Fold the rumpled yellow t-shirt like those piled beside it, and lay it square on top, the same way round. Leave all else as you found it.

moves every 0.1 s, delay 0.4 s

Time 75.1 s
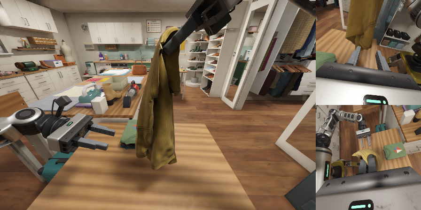C528 R503501317428569500501500600003e593504284 L464561309595531499499500400045e373547249 E503528

hold
hold
R501499501500502500500 L500499500
R501499501500505501500 L500499501500499500500
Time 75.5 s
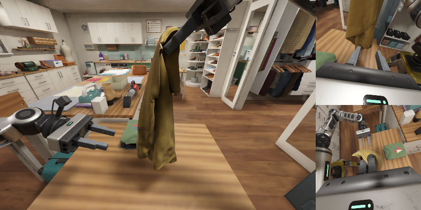C528 R503501317428569500501500600003e593504284 L464561309595531499499500400045e373547249 E503528

R502499502501507501500 L500498501500497500500
R503500503501510501500 L501498501500496500500
R504499504501512501500 L501497502500496500500
R505498505501514501500 L501497502500496500500
R505498505500514502500 L501496502500496500500
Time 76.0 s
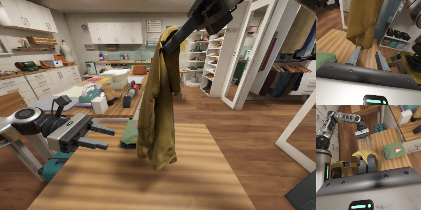C528 R504501317427569504506500600003e594504284 L464561309595531500501500400045e373546249 E503528

R505499505500514502500 L502496502500495500500
R504499505501514501500 L502496502500495500500
R504498505501515501500 L502496502500495500500
R504499505501515501500e505491488 L502496502500495500500
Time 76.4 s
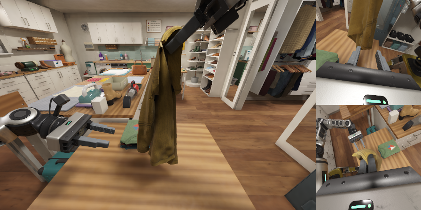C528 R505500319429567519524499597003e597503280 L464559310595531506507500400045e372544247 E503528

R504499505501514502500e504490488 L502496503500496500500
R504498505501514502500 L502496503500496500500
R504498505501514501500 L503496503501495500500
R503499504501515501500 L503496503500495500500
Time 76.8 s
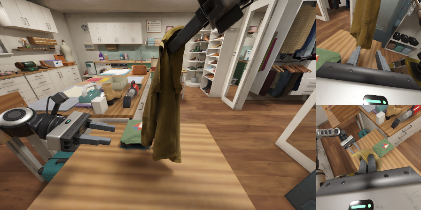C528 R507500321433566534545499589003e600501276 L465558311594531513514500401045e371542245 E503528

R503499504501515501500 L503495503500495500500
R503500505501514501500 L504496503500495500500
R503499505501514502500 L504496503500495500500
R503499505501514502500 L504496503500496500500
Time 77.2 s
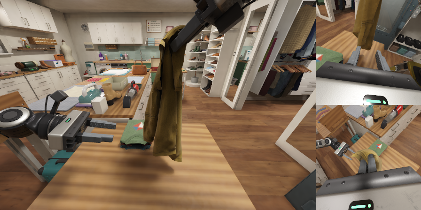C528 R509499324441564549563499578003e601497272 L466556312593531520521500402045e371541244 E503528

R503499505501515501500 L504496503500495500500
R503500505501515500500 L504496504500494500500
R502500505502514500500e490486494 L505496505500494500500
R503500505502514500500e489486494 L506496505500494500500
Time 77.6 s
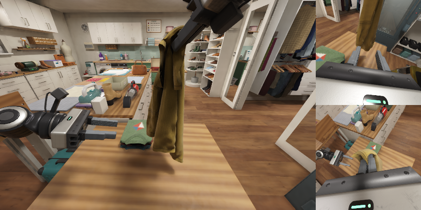C528 R510499326451562562578500562003e600493269 L468554314591531527528500404045e371540244 E503528

R503499505502514500500e487487495 L506495505500494500500
R503499505502515500500 L507495506500494500500
R503499505502515500500 L508495507500494500500
R503499505501514500500 L508496508500494500500
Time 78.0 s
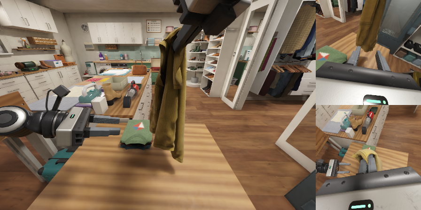C528 R511499328466560572590499544003e597488267 L470552316589531534536500407045e371541245 E503528

R503499505502514501500 L509496508500494500500
R503500505502514501500 L509496508500494500500
R503500505502514500500 L509495509500494500500e506503516
R503500504502515500500 L510494509500494500500
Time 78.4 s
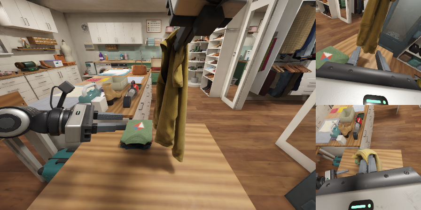C528 R513499330482558579597499523003e591482265 L473550319585531542545500410045e372543248 E503528

R503500504502515500500 L510495509500494500500
R503500504501514500500e479492498 L511496510500494500500
R503500504501514500500 L511495510500494500500
R503500503502513500500 L510495509500494500500
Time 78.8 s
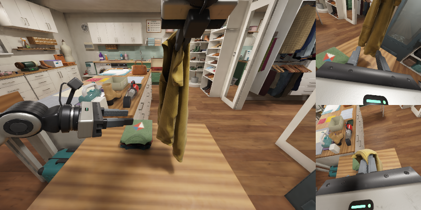C528 R514499332499556583600499501003e584478265 L477548322581531550552500415045e374546254 E503528

R502499503502511500500 L509495508500495499500
R502499503501508500500 L507496506500496499500
R501499502500506500500 L504497504
L502499502500499500500
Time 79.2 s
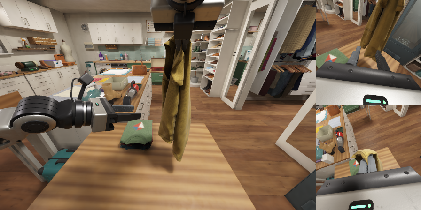C528 R515499334517554582598500480003e575474265 L482546327576531557560500420045e378549263 E503528

hold
L500500500
hold
hold
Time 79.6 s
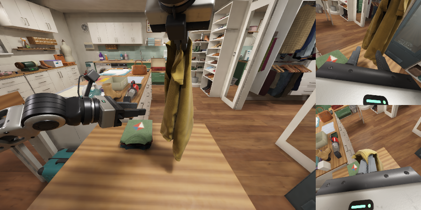C528 R516498335526553580595500469003e569473265 L484544329574530560563499423045e381552269 E503528

hold
hold
hold
hold
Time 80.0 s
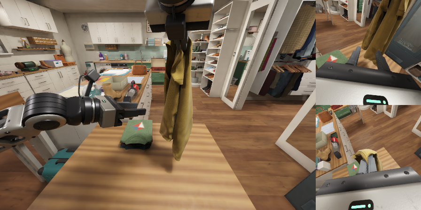C528 R516498335526553580595500469003e569473265 L484545329574531560564499423045e381552269 E503528

hold
hold
hold
hold
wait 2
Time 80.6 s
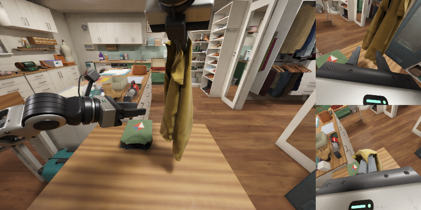C528 R516498335526553580595500469003e569473265 L484545329574531560564499423045e381552269 E503528

hold
L503500502
L506500505500501500500
L509501509500503500500
L512502511500503500500
L515502514500504500500
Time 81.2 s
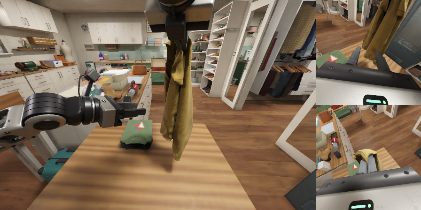C528 R516498335526553580595500469003e569473265 L485545329574531560564499423045e381552269 E503528

L516502515500504500500
L515502514500504500500
L513502512500503500500
L509501510500502500500
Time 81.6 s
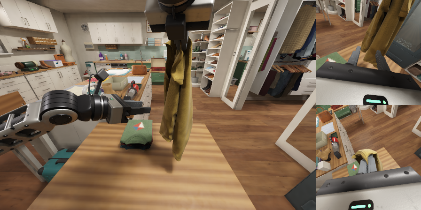C528 R516498335526553580595500469003e569473265 L489545333576531558561499420045e385554274 E503528

L506501506500502500500
L503500503
hold
hold
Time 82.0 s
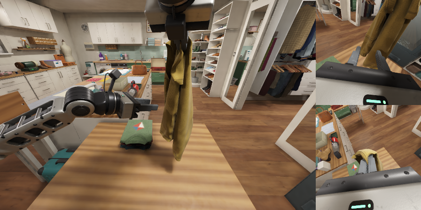C528 R516498335526553580595500469003e569473265 L495546339579531553556499417045e391556281 E503528

L500500500
hold
L500500501500500500503
L500500503500502500500
L501500507500505500492
L502501511500508500500
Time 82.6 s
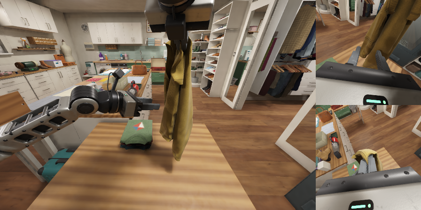C528 R516498335526553580595500469003e569473265 L496546341580531552555499416045e392556282 E503528

L503501513500510500497
L504500514500511500500
L504499514500510500500e511500510
L503499511501508500500
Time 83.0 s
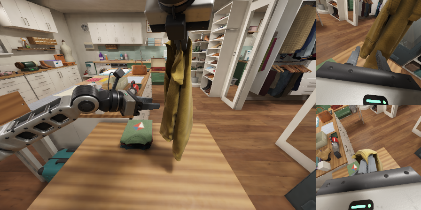C528 R516498335526553580595500469003e569473265 L497546342581531549552499415040e393555283 E503528

L501500507501506500500
hold
L500500500500500500503
hold
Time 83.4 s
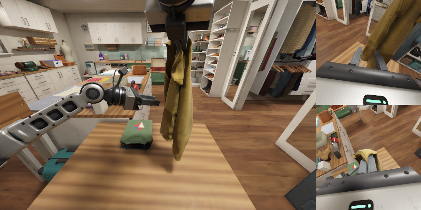C528 R516498335526553580595500469003e569473265 L498546348588531536538499408037e397556287 E503528

L500500500500500500497
hold
hold
hold
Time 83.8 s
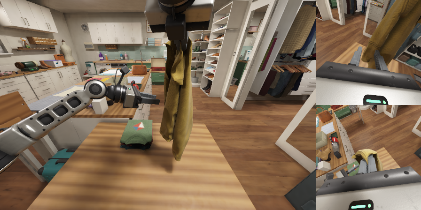C528 R516498335526553580595500469003e569473265 L498546350590531532533500406038e399556288 E503528

L500500500500502500500
L501500499500505500500
L501499499500508499500
L502500498500510499500
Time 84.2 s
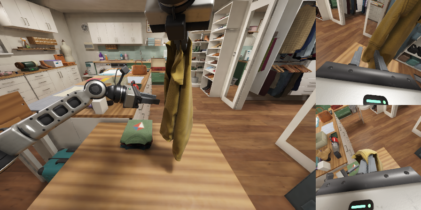C528 R516498335526553580595500469003e569473265 L498546350590531532533500406035e399556288 E503528

L502500498500512499500
L502500498500514499500
L502499498500515499500
L502499498500514499500
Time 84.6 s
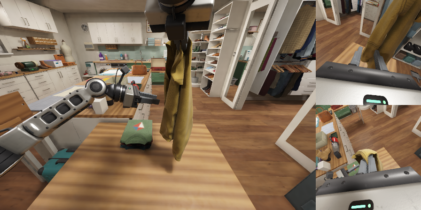C528 R516498335526553580595500469003e569473265 L499546350593530524525500403035e400557289 E503528

L501499497500513499500
L501499498500511499500
L501499499501509499500
L501500499500506500500
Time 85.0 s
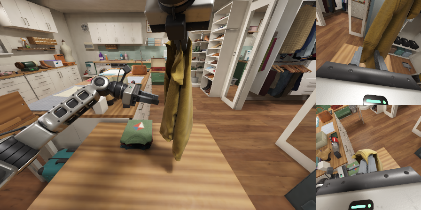C528 R516498335526553580595500469003e569473265 L499546349596528504504499400035e407559293 E503528

L500500499500503500500
hold
hold
hold
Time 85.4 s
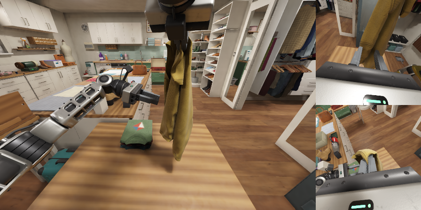C528 R516498335526553580595500469003e569473265 L500546348596527489488500401035e413559297 E503528

L502501500500498500500
L504500499500496500504
L505500498500493500500
L507500498500491500500e488500494
L508500497500490500500
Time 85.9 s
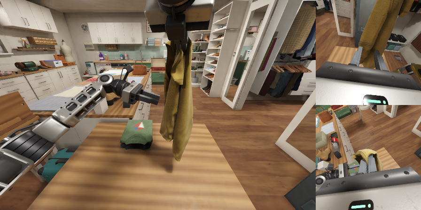C528 R516498335526553580595500469003e569473265 L500546348595527487487500401035e414559297 E503528

L508500498500488501500
L508501497499487500500
L507500497500487500503
L505499498500488500500
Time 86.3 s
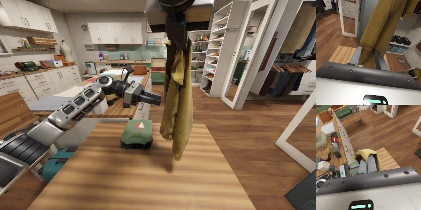C528 R516498335526553580595500469003e569473265 L502546347596527496496500400039e411559295 E503528

L504499498500488500500
L504500498500488500500
L504500498500488500503
L503500498500488500503
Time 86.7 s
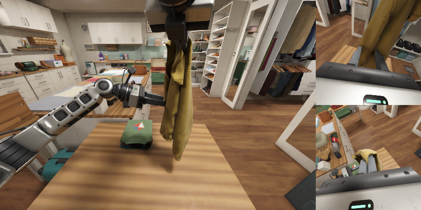C528 R516498335526553580595500469003e569473265 L506546346595528514515500401039e405559292 E503528

L502499498500488500500
L502500498500489500500
L501500499500490500500
L500500500500492500500
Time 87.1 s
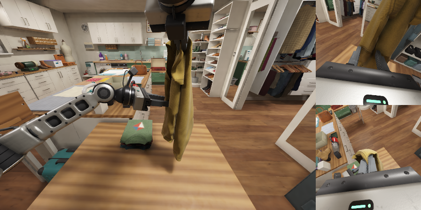C528 R516498335526553580595500469003e569473265 L508546345591528531533500405042e401556291 E503528

L500500500500495500503
L500500500500497500503
L500500500500499500495
hold
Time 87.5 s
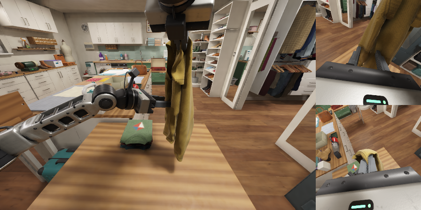C528 R516498335526553580595500469003e569473265 L508545344584528546548500412042e400554290 E503528

hold
hold
hold
hold
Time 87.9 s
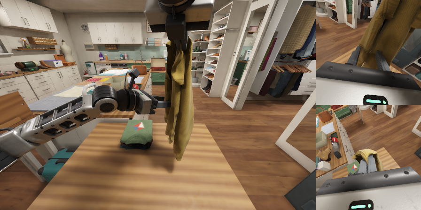C528 R516498335526553580595500469003e569473265 L508545344582527550552500415041e401555290 E503528

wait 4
L500500500500499500500
L500500500500497500500
L501500500500494500500
L501500501500492500500e505503503
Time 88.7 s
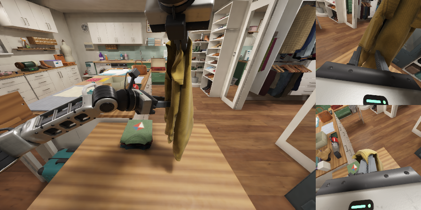C528 R516498335526553580595500469003e569473265 L508546344582527550552500415040e401555290 E503528

L501500501500491500500
L500500502500489500500
L500500502500489500500
L500500502500489500500
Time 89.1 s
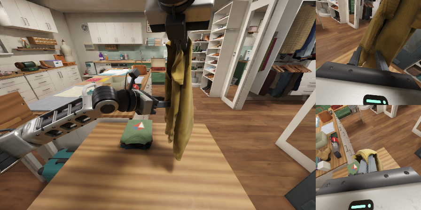C528 R516498335526553580595500469003e569473265 L508545344579528554556500417040e402556291 E503528

L501500502500489500500
L500500503500489500500
L500500504500489500500
L501500506500489500500
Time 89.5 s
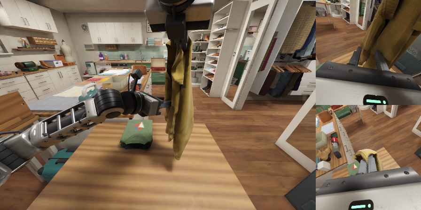C528 R516498335526553580595500469003e569473265 L508545345570528566568500427040e405558293 E503528

L501500508500490500500
L501500508500491500500
L500500506500493500500
L500500505500495500500
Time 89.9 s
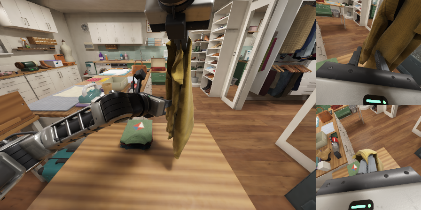C528 R516498335526553580595500469003e569473265 L509545347558528576579500439040e412561295 E503528

hold
hold
hold
hold
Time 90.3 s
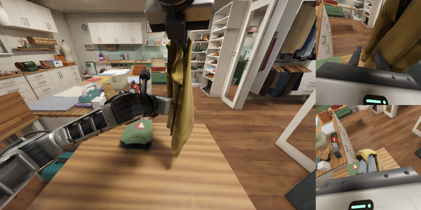C528 R516498335526553580595500469003e569473265 L509545349549527583586500450040e418562298 E503528

hold
hold
hold
hold
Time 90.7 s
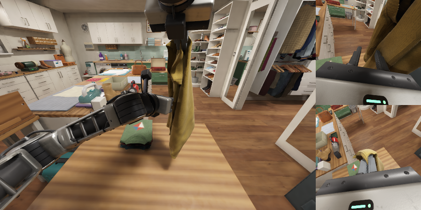C528 R516498335526553580595500469003e569473265 L509545350546527584588500452040e419562298 E503528

hold
hold
hold
hold
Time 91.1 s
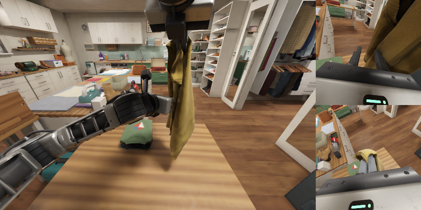C528 R516498335526553580595500469003e569473265 L509545350546527584588500452040e419562298 E503528

hold
hold
hold
hold
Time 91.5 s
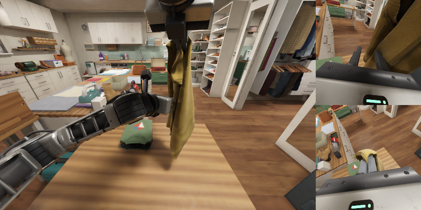C528 R516498335526553580595500469003e569473265 L509545350546527584588500452040e419562298 E503528

hold
hold
hold
hold
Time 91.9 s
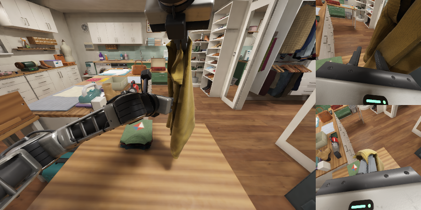C528 R516498335526553580595500469003e569473265 L509545350546527584588500452040e419562298 E503528

hold
hold
hold
hold
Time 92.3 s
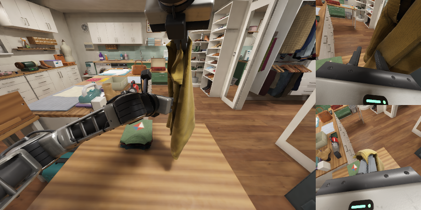C528 R516498335526553580595500469003e569473265 L509545350546527584588500452040e419562298 E503528

hold
hold
hold
L494501495500502500500
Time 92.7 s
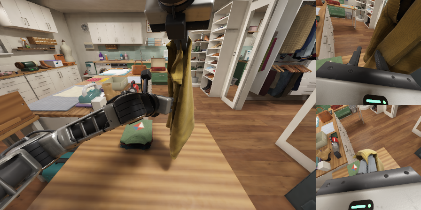C528 R516498335526553580595500469003e569473265 L509545350546527584588500452040e419562298 E503528

L488502489499505500505
L480503483499508501500
L474504479499510501500e457494478
L472505477498513501500
R500500500500501501500 L473505477498514501500
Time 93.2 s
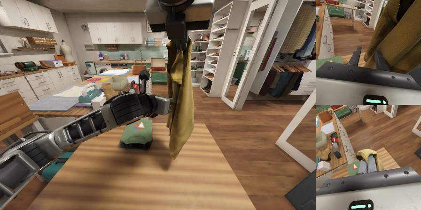C528 R516498335526553580595500469003e569473265 L507546349548528583587500450040e417562298 E503528

R499501499500501507500 L478505482499511501500
R499501499499500512500 L483506488500507500500
R500501499498500515500 L487507491500505500500
R499502499498501516500e515504500 L488508492500505500500
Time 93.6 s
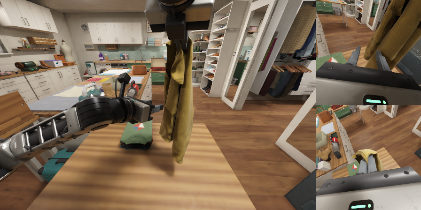C528 R516498335526553580595500469003e569473265 L496547340560530574577500437045e400560288 E503528

R499502498498501517500 L489507492500505500500
R499501497498500517500 L489508493500504500500
R500501497498500516500 L490508494500504500500
R500501497498500516500 L490509494500505500500
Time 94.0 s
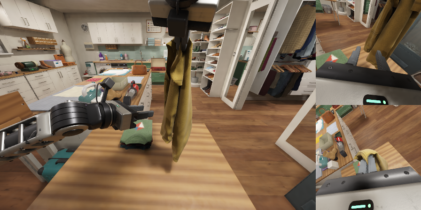C528 R515499335517559579593517468003e573475266 L489550334568531567570500429045e388557277 E503528

R500501497498500516500 L490509494500505500500
R501501496498500516500e518507497 L492509495500504500500
R501501497498501516500 L493508495500504501500
R501500496498501517500 L494508495500505501500
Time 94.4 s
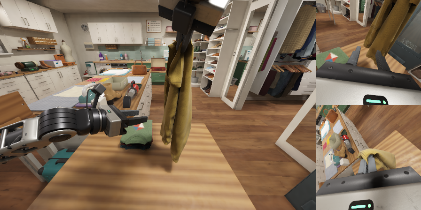C528 R515499334502564577586538466003e580477267 L484554331572530562565500424045e381554268 E503528

R501500496497500517500 L494508495500505500500
R501500497498500516500 L495508495500505500500
R500501497498500516500 L496508496499505500500
R500500496498500516500 L496507497499504500500
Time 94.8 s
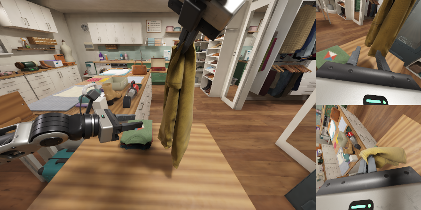C528 R515500332486565575574557464003e587481266 L481557328576531557560500420045e377551262 E503528

R501500496498500516500 L496507497500504500500
R500500497497500516500e515510495 L497507497500504500500
R500500497494501513500 L498507498500504500500
R501501496490502511500 L499507498500503500500
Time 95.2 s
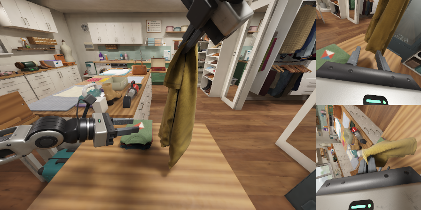C528 R516500330470562573558572462003e595486266 L479561326580531551554500416045e375548258 E503528

R501502495487502509500 L498506497500503500500
R502502495486501508500 L498506497500503500500
R501502495486501508500 L499506498500503501500
R501502495486502508500 L499506499500502501500
